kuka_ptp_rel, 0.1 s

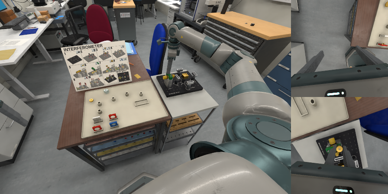R joints 71 61 -60 85 -101 102 151, 620 -518 874, 1 0 -100, 76 -65 1, 25. L joints 84 55 -71 110 92 -104 54, 561 330 937, 0 0 -100, -1 -100 0, 128. Torso joints 614. Camera 124 -41 1338, 58 -34 -74, -50 -86 0

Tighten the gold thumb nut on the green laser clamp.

R: GRIP(38.7)
